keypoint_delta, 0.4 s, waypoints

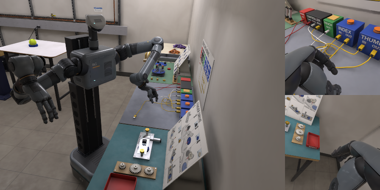R -399 473 711, 0 100 0, 78 0 -63, 96, tips 17 -13 122, 29 106 123, 6 107 125, -18 107 121. L 114 698 1254, 32 86 -39, -63 -12 -77, 11, tips 16 -27 124, 25 -65 124, 6 -44 75, -13 -40 67. Base. Camera 789, 2 46 89, 100 -4 0

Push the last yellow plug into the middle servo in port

R500500500 L473504490446501489455500463t500500499i500500500m500500500r500500500 B500500500
